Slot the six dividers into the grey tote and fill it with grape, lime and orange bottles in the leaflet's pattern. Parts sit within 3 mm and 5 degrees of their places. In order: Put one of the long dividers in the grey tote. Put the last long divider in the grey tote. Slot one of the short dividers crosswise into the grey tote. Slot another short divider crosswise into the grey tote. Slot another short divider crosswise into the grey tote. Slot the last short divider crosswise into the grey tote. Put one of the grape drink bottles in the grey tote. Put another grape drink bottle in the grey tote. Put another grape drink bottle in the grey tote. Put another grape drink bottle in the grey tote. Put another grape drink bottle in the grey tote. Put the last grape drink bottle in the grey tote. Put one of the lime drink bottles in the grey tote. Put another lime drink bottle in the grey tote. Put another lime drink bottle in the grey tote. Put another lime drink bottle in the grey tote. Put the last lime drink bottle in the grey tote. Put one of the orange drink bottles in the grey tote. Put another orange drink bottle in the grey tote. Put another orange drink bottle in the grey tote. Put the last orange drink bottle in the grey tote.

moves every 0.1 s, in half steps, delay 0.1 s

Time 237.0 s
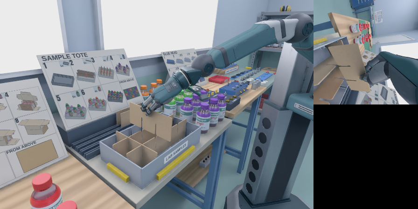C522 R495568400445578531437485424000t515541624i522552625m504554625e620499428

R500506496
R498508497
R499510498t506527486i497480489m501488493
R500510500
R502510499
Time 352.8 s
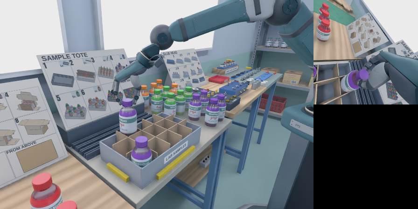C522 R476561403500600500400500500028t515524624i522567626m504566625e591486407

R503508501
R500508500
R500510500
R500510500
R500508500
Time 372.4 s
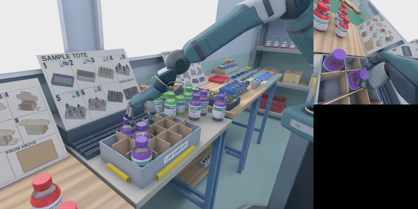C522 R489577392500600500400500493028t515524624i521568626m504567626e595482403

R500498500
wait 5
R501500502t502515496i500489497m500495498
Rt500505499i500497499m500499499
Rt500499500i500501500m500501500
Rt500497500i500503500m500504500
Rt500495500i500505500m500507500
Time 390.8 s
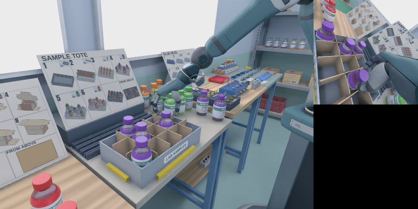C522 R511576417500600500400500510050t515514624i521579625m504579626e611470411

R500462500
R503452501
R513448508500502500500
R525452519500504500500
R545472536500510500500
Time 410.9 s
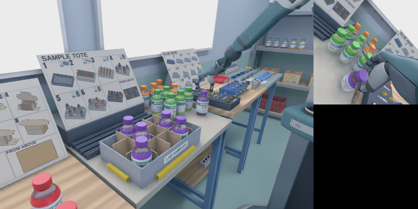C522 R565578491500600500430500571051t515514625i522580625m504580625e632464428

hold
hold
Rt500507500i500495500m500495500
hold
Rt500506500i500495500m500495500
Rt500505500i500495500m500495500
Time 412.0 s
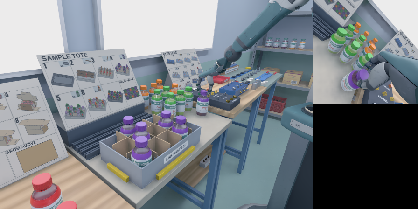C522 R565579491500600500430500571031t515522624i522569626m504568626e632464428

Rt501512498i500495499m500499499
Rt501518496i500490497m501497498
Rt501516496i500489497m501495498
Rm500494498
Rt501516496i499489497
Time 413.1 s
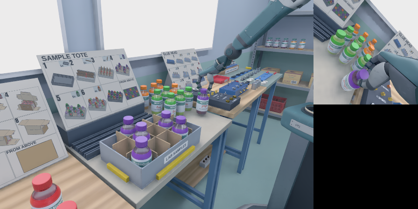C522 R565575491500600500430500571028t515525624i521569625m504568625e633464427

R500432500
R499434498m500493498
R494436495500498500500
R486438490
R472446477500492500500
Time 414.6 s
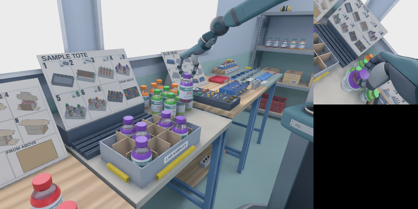C522 R535551465501600500412501547028t515525624i521569625m504568625e634461417

R438498442500484500500
R438498442500484500500
R438500442501486502500
R438498442499486503500
R438498444500486500500
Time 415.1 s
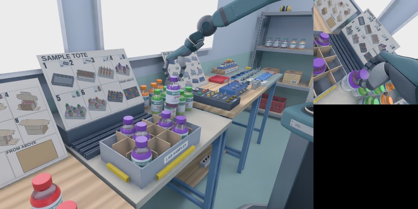C522 R518551450500600500406500533028t515525624i521569625m504568625e625464417

R453508456500490500500
R469518470499494503500
R486516483
R496512493
hold
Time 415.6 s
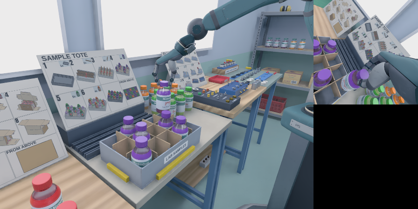C522 R509554441500600500404500526028t515525624i521569625m504568625e617467416

hold
hold
R502500499
R504504499
R504508499
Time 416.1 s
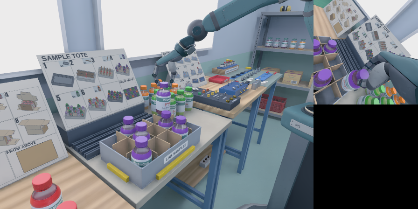C522 R509555441500600500404500526028t515525624i521569625m504568625e617467416

R502508499
R500508500
R500508500
R500510500
R500510500
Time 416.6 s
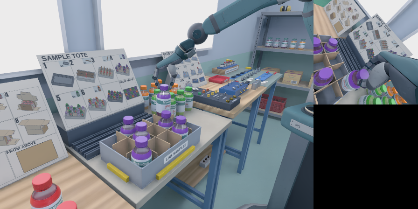C522 R509558441500600500404500526028t515525624i521569625m504568625e616468416

R502510499
R502510499
R500510500
R500508500
R500508500t501521494i500486496
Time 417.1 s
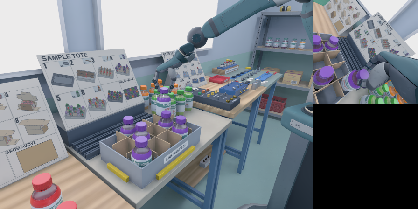C522 R509561441500600500404500526028t515525624i521569625m504568625e614469417

R500508500
R500508500
R500510500
R502510499
R502510499
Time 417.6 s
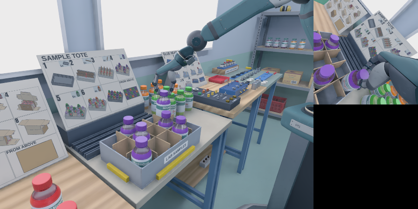C522 R509564441500600500404500526028t515525624i521569625m504568625e613469417

R500508500
R500508500
R500508500
R500508500
R500508500
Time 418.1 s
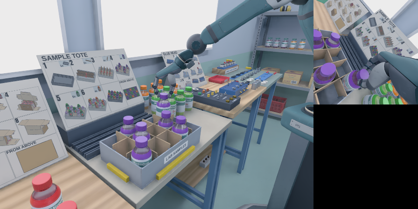C522 R509567441500600500404500526028t515525624i521569625m504568625e612470418

R502510499
R502510499
R500508500
R500508500
R500510500
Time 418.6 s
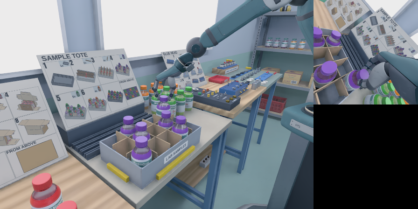C522 R509570441500600500404500526028t515525624i521569625m504568625e611471418

R502510499
R502510499
R500508500
R500508500
R500508500
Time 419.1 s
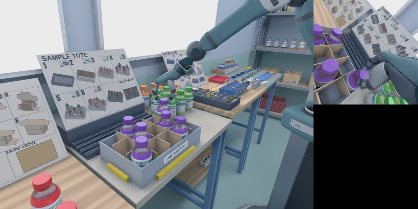C522 R510573441500600500404500526028t515525624i521569625m504568625e610472418

R502510499
R502510499
R500508500
R500506500
R500504500
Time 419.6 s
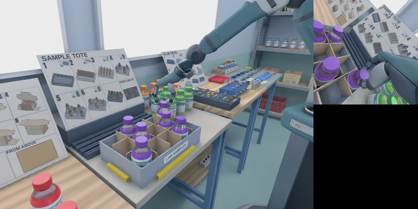C522 R510576441500600500404500526028t515525624i521569625m504568625e608472418

R500504500
R500504500
R500504500
R500504500
R500506500
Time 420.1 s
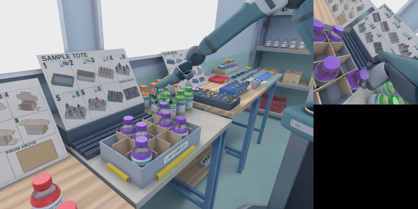C522 R509577441499600500404500526028t515525624i521569625m504568625e607473419

R500498500
hold
Rt503521494
hold
hold
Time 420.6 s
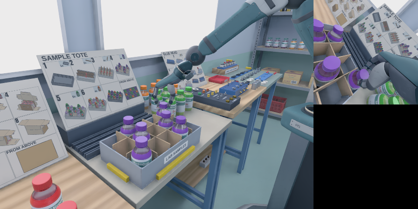C522 R509577441500600500404500526028t515525624i521569625m504568625e607473419

hold
R500500500t501512497i499492498m500496498
Rt500501500i500499500m500499500
Rt500498500i500502500m500502500
Rt500496500i500504500m500504500
Rt500491500i500509500m500510500
Rt500491500i500510500m500510500
Rt500494500i500505500m501507500
hold
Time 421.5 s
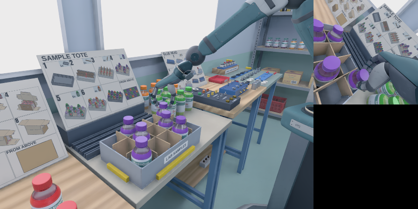C522 R509577441500600500404500526046t515516625i521578625m503577625e607473419

hold
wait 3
R502496499
R502490499
R500482500
R500474500
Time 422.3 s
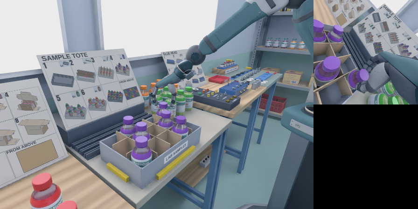C522 R510576441500600500404500526050t515514624i521579625m504580625e608473419

R500464500
R501456502
R501450510
R505450523500504500500
R516466550500510500500
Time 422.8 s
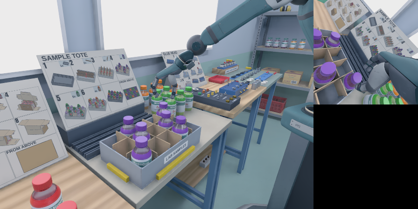C522 R510565442500600500404500527050t515514624i521579625m504580625e614469418

R523486572499514498500
R523498585499516498500
R524500589500516500500
R526500588500516500500
R527502586500516500500
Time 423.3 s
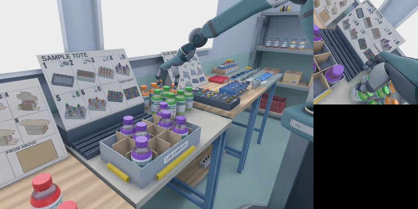C522 R514562460500600500408500539050t515514624i521579625m504580625e615469422

R525510578500514500500
R521518567500512500500
R515526541500508500500
R507530517
R501524504
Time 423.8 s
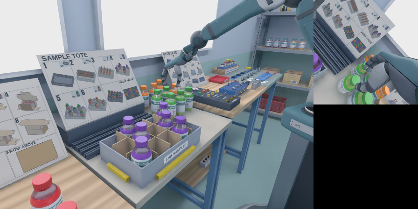C522 R520565478500600499413501550050t515514624i521579625m504580625e614471429

R501518502
hold
hold
hold
hold
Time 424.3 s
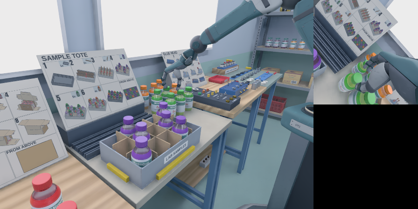C522 R520569478500600499413501550050t515514624i521579625m504580625e613472430

R500504500
R500508500
R500514500501500502500
R500520500
R499524498
R499524498
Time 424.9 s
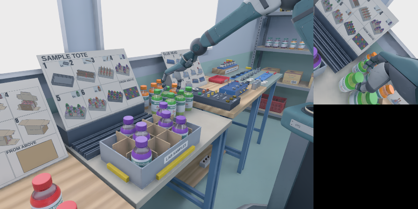C522 R520572478500600500413500550050t515514624i521579625m504580625e612473430

R502522499
R502518499
R500514500
R500510500
hold
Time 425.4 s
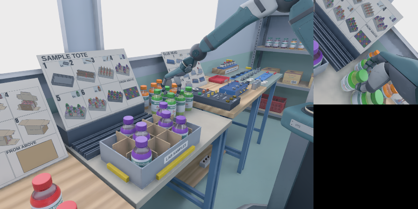C522 R520578478500600500413500550050t515514624i521579625m504580625e610475431

R500502500
hold
hold
Rt500506500i500495500m500495500
hold
Rt500505500i500495500m500495500
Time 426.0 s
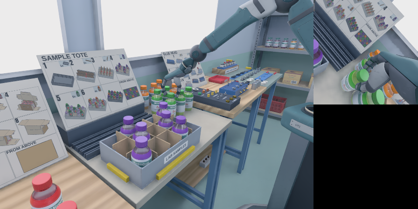C522 R520579478500600500413500550048t515515624i521578625m504579625e609475431

Rt500504500i500495500m500495500
Rt500504500i500495500m500495500
Rt500504500i500495500m500495500
Rt500504500i500495500m500495500
Rt500501500i500499500m500495500
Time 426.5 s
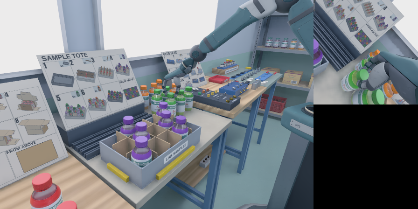C522 R520579478500600500413500550033t515522625i521570626m504570625e609475431

Rt500500499m500495500
Rt500509498i500494499m500498499
Rt501517496i499489497m500497498
Rt501517496
Rm500495498
Ri500489497
R500496500t502516496
R500492500
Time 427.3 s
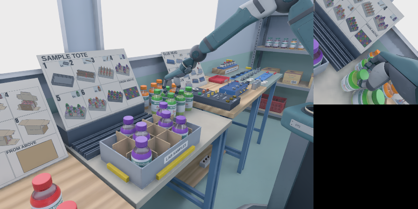C522 R520579478500600500413500550028t515524624i521568625m504567625e609475431

R500486500t502517496
R500476500t502519495i499487496m500494498
R500458500t502521495i499486496m500493498
R499440498
R502432499t502521494
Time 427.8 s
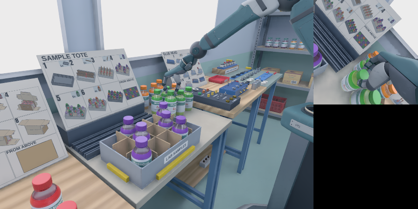C522 R520574478500600500413500550028t515524624i522568625m504567625e611473430

R500432500
R500434500
R500434500
R497432497500498500500
R494434489
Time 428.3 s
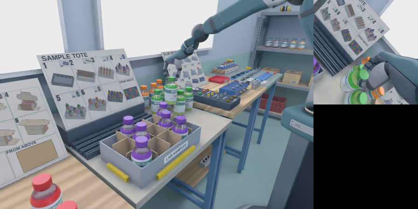C522 R520556478499600500413499550028t515525624i522568625m504567625e618469427

R486438477500494500500
R478444465500492500500
R468456453500490500500
R460470441500486500500
R456484434500486500500
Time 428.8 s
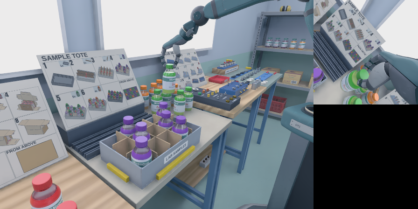C522 R515540471499600500411500545028t515525624i522568625m504567625e620467423

R455492430500486500500
R456498428500484500500
R456500426500484500500
R456498426500486500500
R456498428498486501500
